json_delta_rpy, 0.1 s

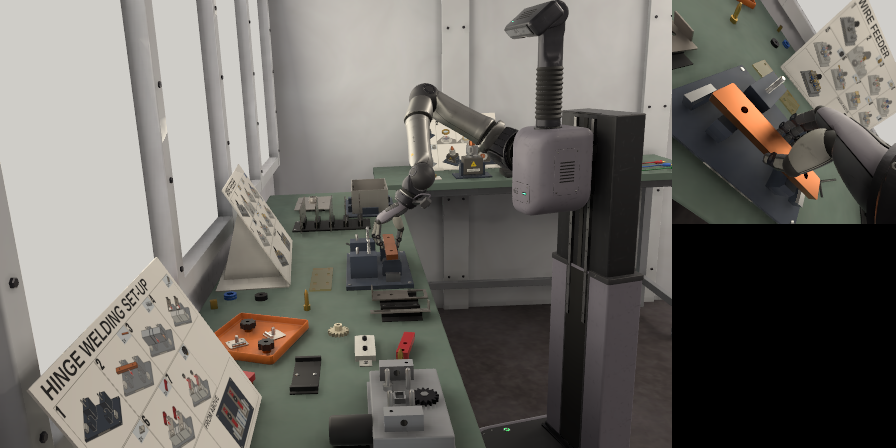R 460 -93 926, -2 1 -100, 97 -25 -3, 24, tips 14 20 104, 20 56 105, 4 56 105, -10 56 102. Base. Camera 953 1425 1403, -22 -94 -25, -97 24 -5

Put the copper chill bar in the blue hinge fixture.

{"arm": {"position": {"x": 0.0, "y": 0.1, "z": -2.4}, "grip": 0.11}}
